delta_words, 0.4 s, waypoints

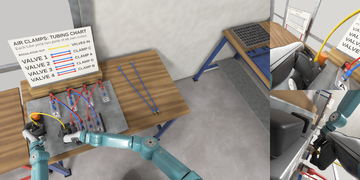R -278 1048 328, -60 34 73, -79 -8 -61, 0, tips 16 36 106, 18 57 107, 7 45 62. L -434 1052 353, 10 40 91, 99 7 -14, 1, tips 20 -35 106, 19 -57 107, 6 -45 63. Base. Camera 1125, 11 86 50, 99 -12 0

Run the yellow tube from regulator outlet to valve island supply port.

R right 1 down 1 away 1 tipright 1 close 1t504519488i504482488m500500500 L right 1 down 1 near 1 tipnear 1 close 1t499483490i505519486m500500500 B500500500
